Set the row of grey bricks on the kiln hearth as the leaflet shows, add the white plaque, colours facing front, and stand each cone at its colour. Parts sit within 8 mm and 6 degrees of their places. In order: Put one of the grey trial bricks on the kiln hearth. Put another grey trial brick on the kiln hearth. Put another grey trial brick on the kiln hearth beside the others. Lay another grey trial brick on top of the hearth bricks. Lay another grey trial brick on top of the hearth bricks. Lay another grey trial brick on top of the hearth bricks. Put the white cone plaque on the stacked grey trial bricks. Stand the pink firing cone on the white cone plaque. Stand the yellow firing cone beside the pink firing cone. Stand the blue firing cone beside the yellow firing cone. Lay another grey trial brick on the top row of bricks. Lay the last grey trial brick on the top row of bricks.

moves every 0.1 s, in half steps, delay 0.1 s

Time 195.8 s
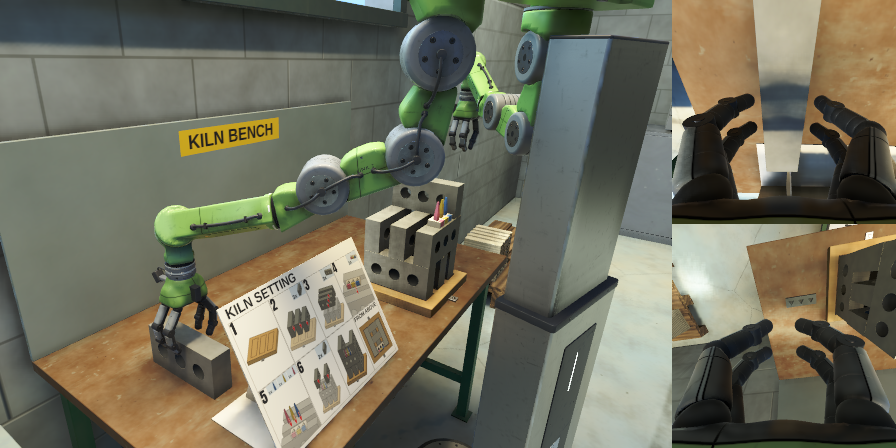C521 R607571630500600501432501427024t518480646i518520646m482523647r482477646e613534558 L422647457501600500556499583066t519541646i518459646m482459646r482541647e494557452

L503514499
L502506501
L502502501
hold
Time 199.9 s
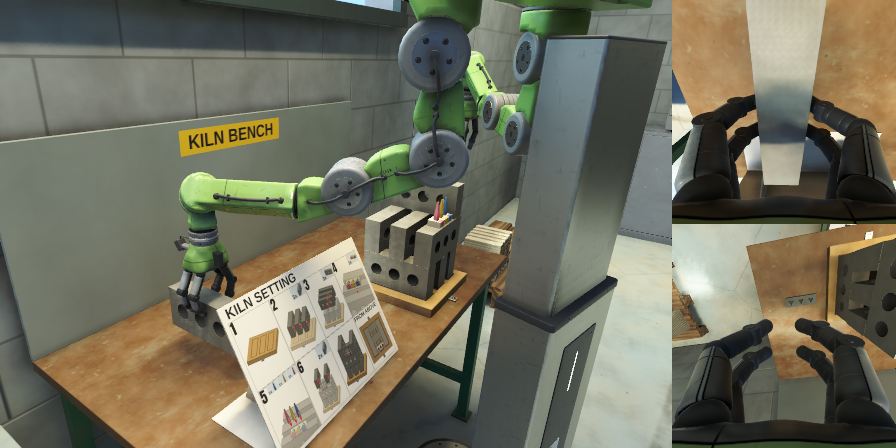C521 R606570629500600501432501427024t518480646i518520646m482523647r482477646e613534558 L433630471500600500556500583043t519528645i518469646m482469646r482528645e508558455

L568464582e542500515
L568464580e541500513
L570460581e537496511
L572458582
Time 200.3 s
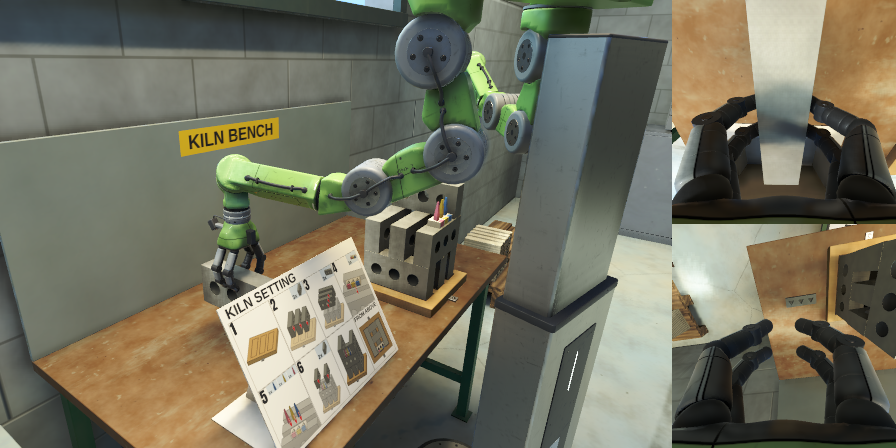C521 R607571630500600501432501427024t518480646i518520646m482523647r482477646e613534558 L449624491500600500556500583043t519528645i518469646m482469646r482528645e520559458

L574456578
L576454575
L577452573
L578450571
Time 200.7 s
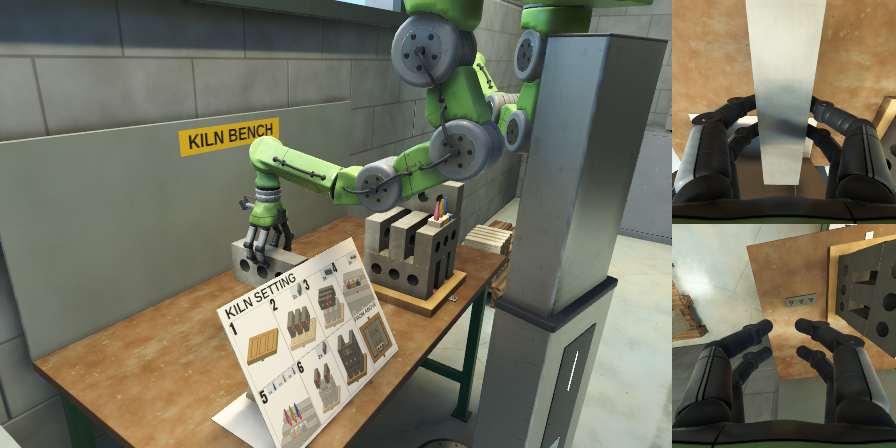C521 R607571630500600501432501427024t518480646i518520646m482523647r482477646e613534558 L462617506500600500556500583043t519528645i518469646m482469646r482528645e525558460

L578446567
L580444563502502501500
L583444560
L586444560
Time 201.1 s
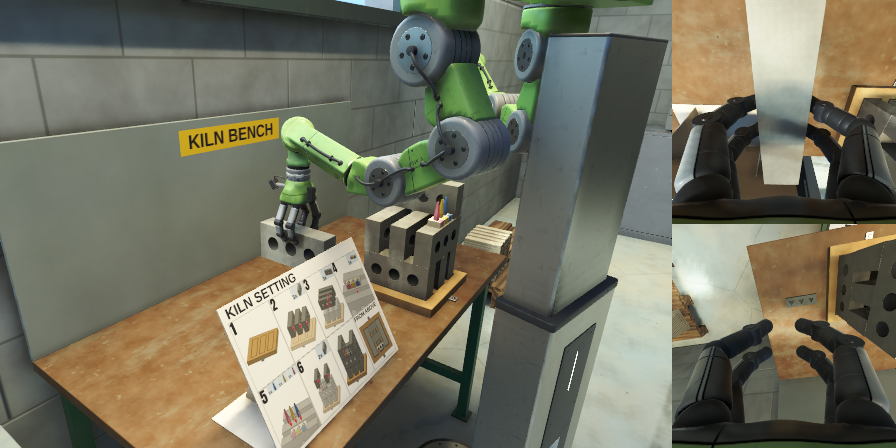C521 R607571630500600501432501427024t518480646i518520646m482523647r482477646e613534558 L479608520499600500557501582043t519528645i518469646m482469646r482528645e530556461

L588444556
L589446550
L589450545
L589454545
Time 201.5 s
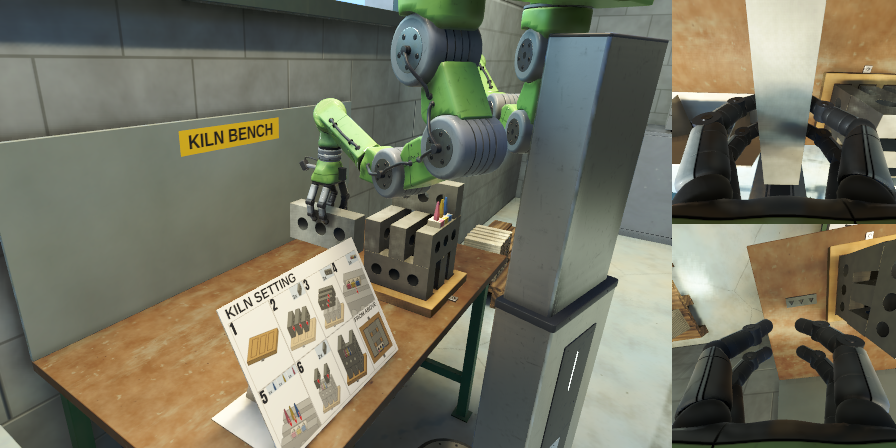C521 R607571630500600501432500427024t518480646i518520646m482523647r482477646e613534558 L500597533499600500557501582043t519528645i518469646m482469646r482528645e534552464

L593456543
L598456541
L599456535
L599458530
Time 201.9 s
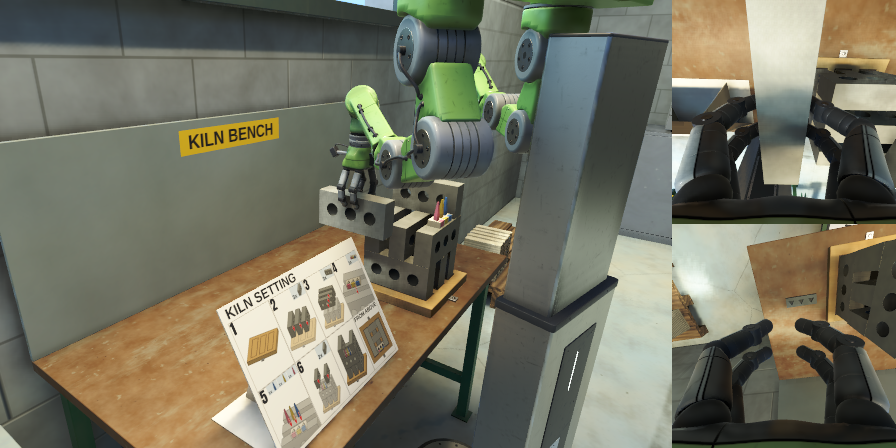C521 R607571630500600501432500427024t518480646i518520646m482523647r482477646e613534558 L517591542499600500557501582043t519528645i518469646m482469646r482528645e536550467

L600460529
L599462526
L588466522
L573472516
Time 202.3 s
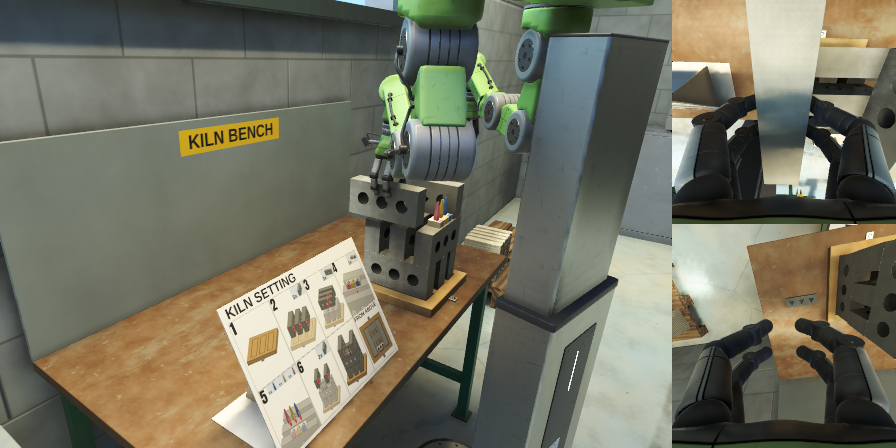C521 R607571630500600501432500427024t518480646i518520646m482523647r482477646e613534558 L541584549499600500557501582043t519528645i518469646m482469646r482528645e541546474

L549478510
L528484506
L511488501
L505490498
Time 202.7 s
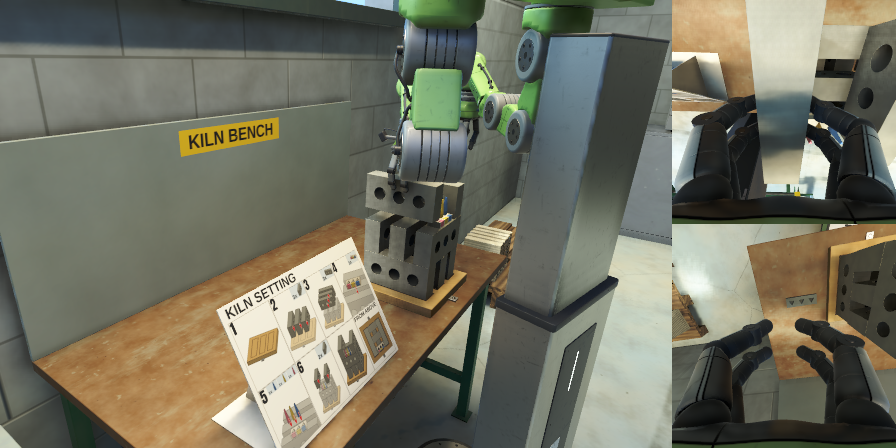C521 R607571630500600501432500427024t518480646i518520646m482523647r482477646e613534557 L548583551499600500557500582043t519528645i518469646m482469646r482528645e543545477

hold
hold
hold
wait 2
L498490495
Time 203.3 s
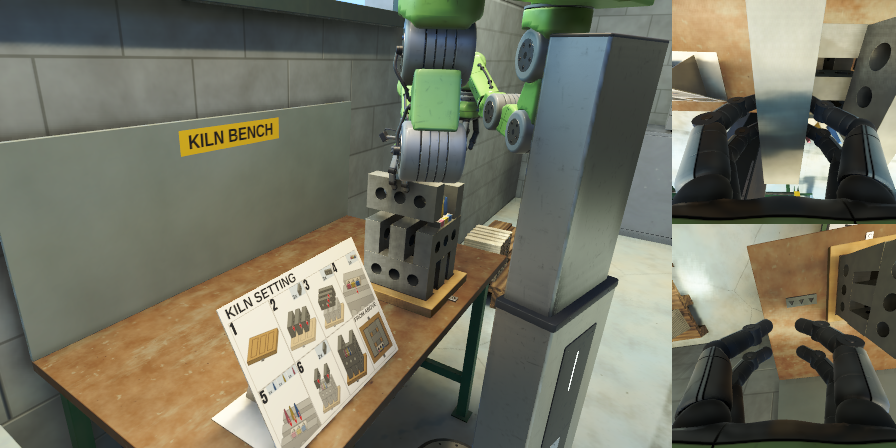C521 R607571630500600501432500427024t518480646i518520646m482523647r482477646e613534557 L549583551500600500557500582043t519528645i518469646m482469646r482528645e543545477

hold
hold
hold
L500506496
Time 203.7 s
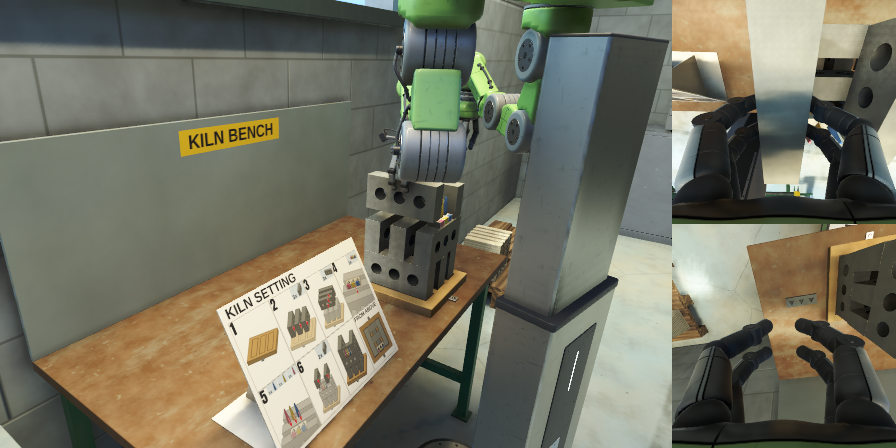C521 R607571630500600501432500427024t518480646i518520646m482523647r482477646e613534557 L548583551500600500557500582043t519528645i518469646m482469646r482528645e543545477

L498520495499500502500r500456479
L499526493
L500520496
L500514496
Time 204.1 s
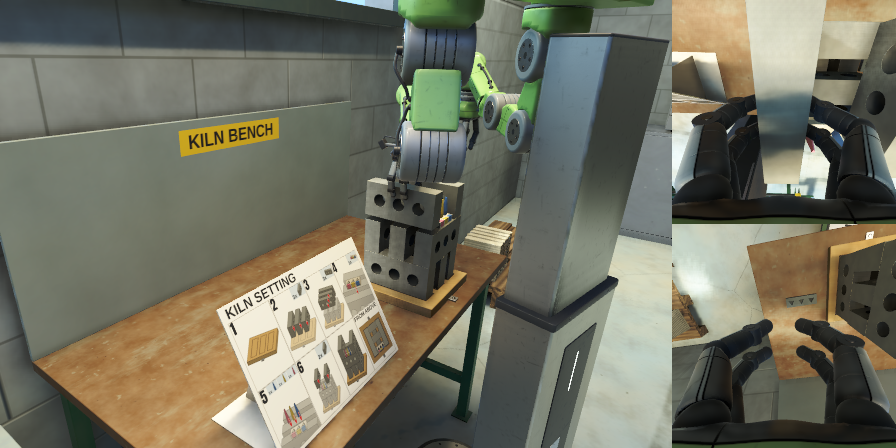C521 R607571630500600501432500427024t518480646i518520646m482523647r482477646e613534557 L548590551499600499557501582043t519528645i518469646m482469646r482528646e543550476

L501504498e500504500
L502498496e500500500
L500496496e500498500
Le500498500
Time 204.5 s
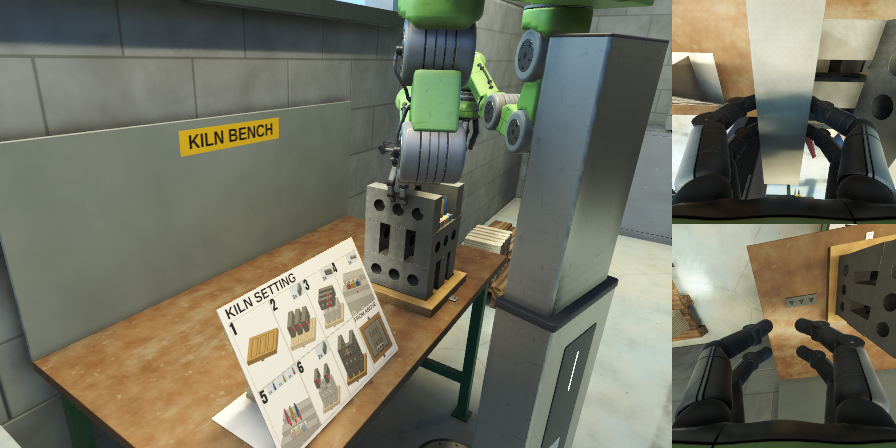C521 R607571630500600501432500427024t518480646i518520646m482523647r482477646e613534557 L548591551499600500557501582043t519528645i518469646m482469646r482528645e543551476

hold
hold
L502504496t500484495i500527492m500526492r500476493
Lt500501500i500501500m500501500r500499500
Li500499500m500499500r500501500
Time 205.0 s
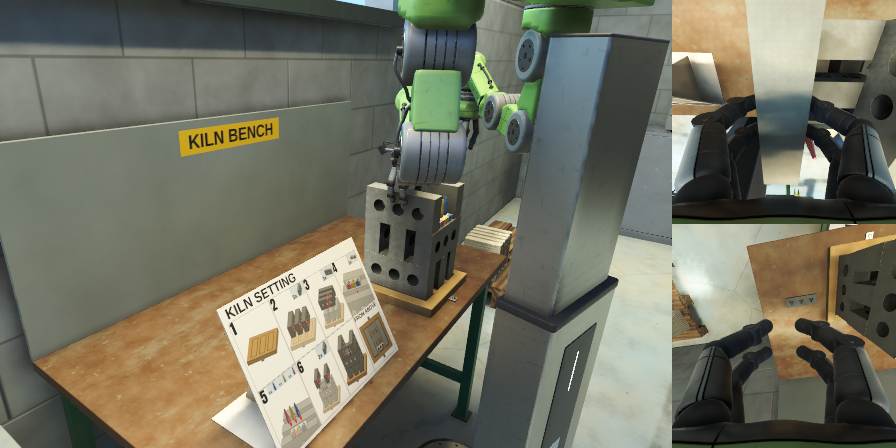C521 R607571630500600501432500427024t518480646i518520646m482523647r482477646e613534558 L548592551499600500557500582044t519529645i518469646m482469646r482529646e543551476

Lt500501500i500499500m500499500r500501500
Lt500501500i500499500m500499500r500501500
Lt500502500i500499500m500499500r500502500
Lt500509500i500492500m500492500r500509500
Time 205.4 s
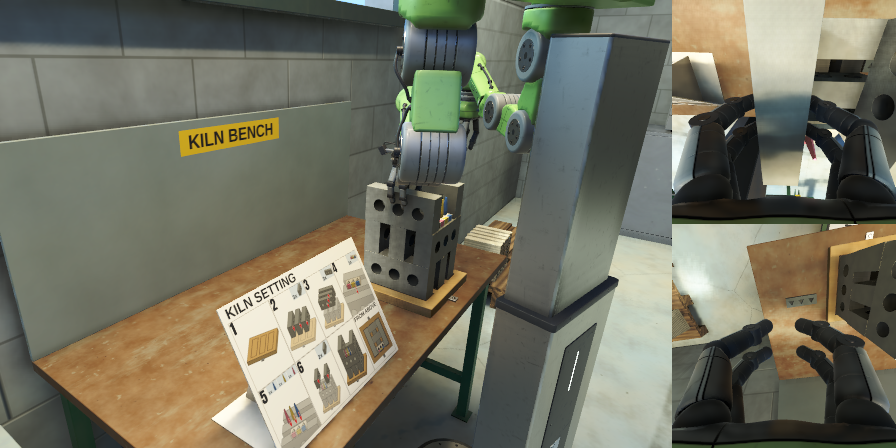C521 R607571630499600501432500427024t518480646i518520646m482523647r482477646e613534558 L548592551499600500557501582049t519531646i518466646m482466646r482531646e543551476

Lt500514501i500485500m500485500r500515501
Lt500514501r500515501
Li500493500m500493500
hold
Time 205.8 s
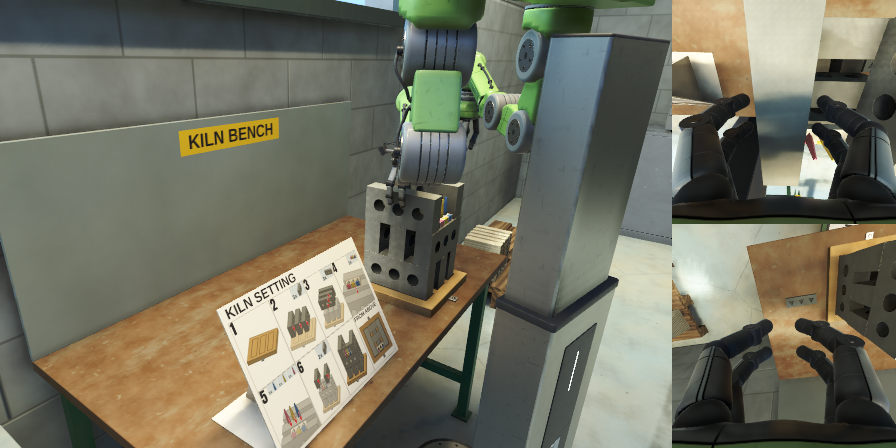C521 R607571630500600501432500427024t518480646i518520646m482523647r482477646e613534558 L548592551499600500557501582077t519546647i518453646m482453646r482545647e543551476

hold
L499488497
L499468497
L500450504
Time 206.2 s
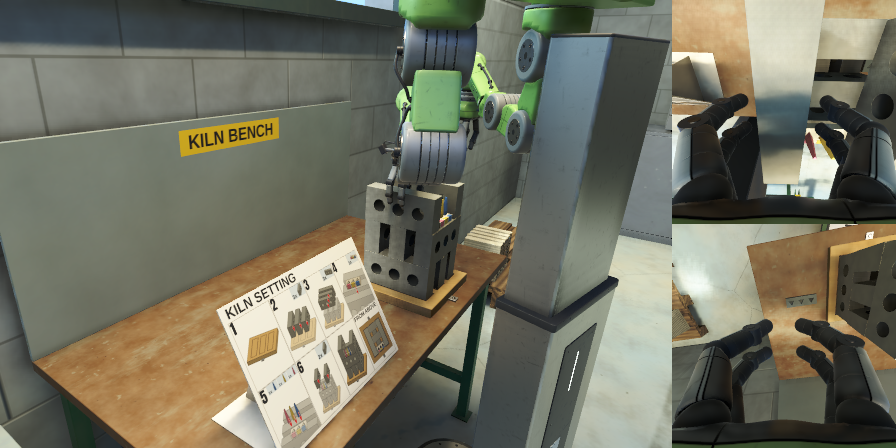C521 R607571630500600501432500427024t518480646i518520646m482523647r482477646e613534558 L548591551499600500557501582080t519547647i518452646m482452646r482548647e543551476

L500440521501500498500
L504438543
L507442563
L507446558499500497500
